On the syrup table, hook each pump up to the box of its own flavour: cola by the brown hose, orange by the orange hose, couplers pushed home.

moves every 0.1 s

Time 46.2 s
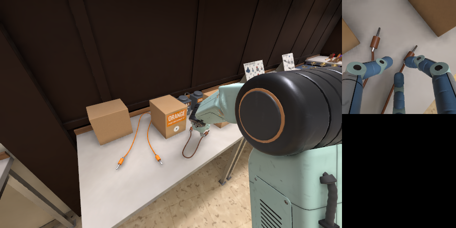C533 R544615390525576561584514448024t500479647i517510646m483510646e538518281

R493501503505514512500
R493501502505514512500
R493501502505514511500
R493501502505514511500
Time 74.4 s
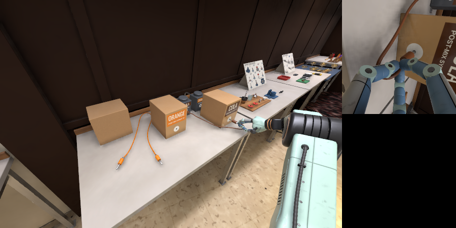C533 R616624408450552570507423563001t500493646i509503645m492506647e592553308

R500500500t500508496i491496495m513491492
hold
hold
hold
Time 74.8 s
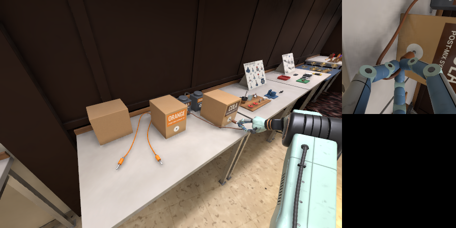C533 R616624408450552570507423563002t500493646i509503645m492506647e592553308

hold
hold
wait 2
R497500504
R494500508
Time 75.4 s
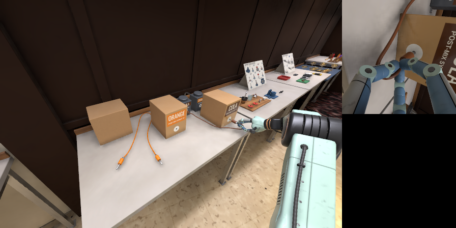C533 R615624409450552570507423563002t500493646i509503645m492506647e592554309

R491501513
R488502518t500511494i488495493m516490490
R487502518t500510495i489496494m514491491
R487503519t500506498i494500498m509494495
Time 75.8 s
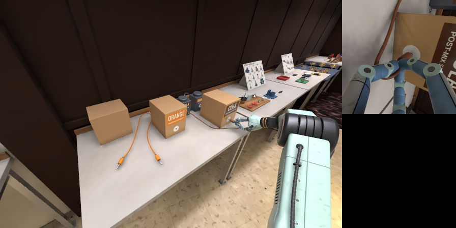C533 R612624414450552570507423563002t500492646i510502645m492505647e590555312

R487504520
R489504516
R492503512500500500500t500507497
R493504511
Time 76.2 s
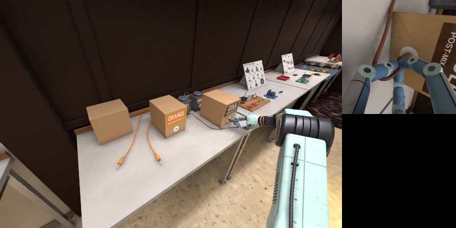C533 R611624416450552569507423563002t500491647i511501645m493503646e590556313

R495504507
R498504502
R500503499
R501503499
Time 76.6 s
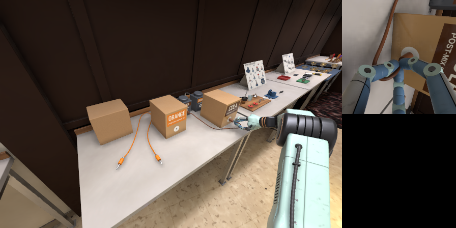C533 R612624414450552569507423563002t500491647i511503645m493504646e590555311

hold
R498502504
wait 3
Rt500502498i497501499m503499498
Rt500494499i503505500m496503499
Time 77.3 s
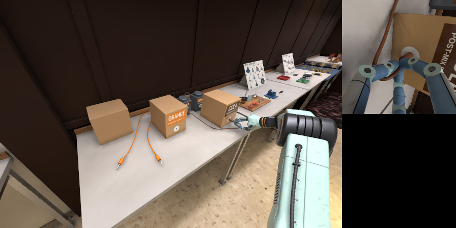C533 R612624414450552569507423563003t500491647i511503645m493504646e590556311

Rt500489499i507507501m490506500
Rt500489500i507508502m489507501
Rt500491500i506506502m492505501
Rt500493501m497502501
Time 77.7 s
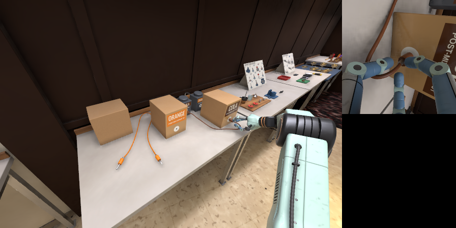C533 R611624415450552569507423563022t500481646i517510646m483510646e590556311

hold
Ri500500501
R502499497i500499500
R505497493t500497501i499499500
R508494489
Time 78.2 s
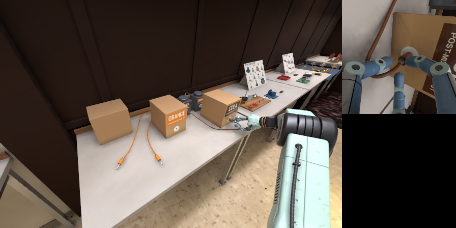C533 R612623413450552569507423563026t500478646i518510647m482510647e590555310

R511491486
R513488483t500498501
R513487482
R509491488t500500501
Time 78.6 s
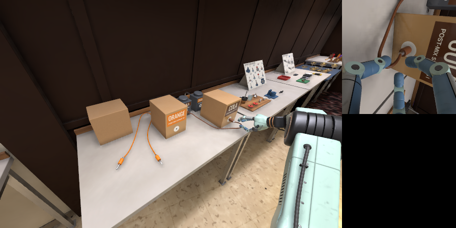C533 R617619407450552570507423563027t500476647i518510647m482510647e592551307

Rt500501500
Rt500503500
Rt500503499
hold
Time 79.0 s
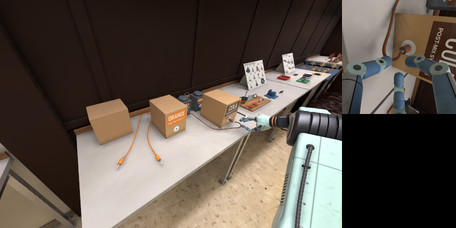C533 R618618406450552569507423563025t500478647i518510647m482510647e592550306

R499499499t500496499i505503500m495503500
R498493493499499501500t500482499i515509500m485509500
R494486485498497502500t500472500i525514500m476514500
R485483478495494504500t500466500i531518500m470518500
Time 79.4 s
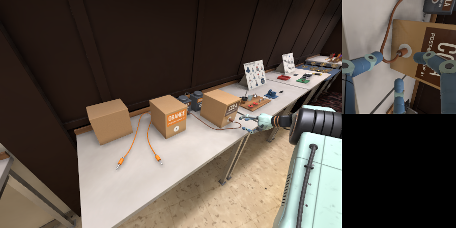C533 R616614401447552567507424565067t500456647i535520647m465520647e591548304

R474484473493492506500t500473500i526515500m474515500
R466487470491490507500i516510499
R462488467489489508500
R461489466489489508500
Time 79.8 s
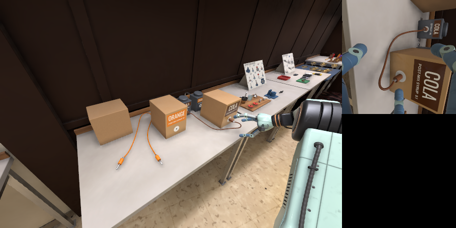C533 R601608388433554552505434575113t500435647i556533647m444532647e586540300

R460490465488489508500
R460490465487488508500
R462490465487488508500
R468490467489490507500
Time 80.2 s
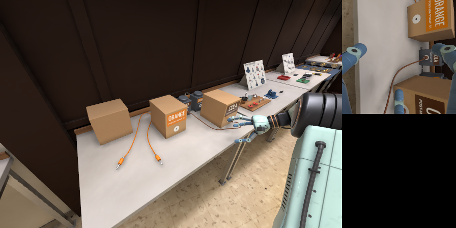C533 R584604372421553531499449586114t500435647i556533647m444533647e579533297

R472491470490491506500
R478493476491493505500
R484495482493494504500
R492498490496496502500
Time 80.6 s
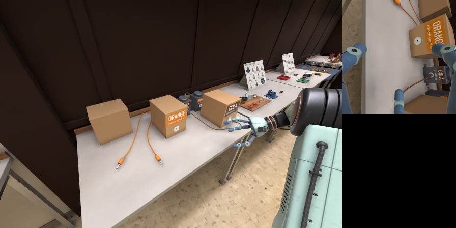C533 R575601363416551518494458591114t500435647i556533647m444533647e575530295

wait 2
R500500500
hold
B500499500
B501497500
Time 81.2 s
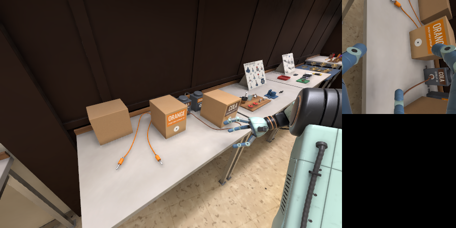C533 R575601362415551517494459591114t500435647i556533647m444533647e575530295

R500500500 B502493500
B503490500
B503488500
B504486500
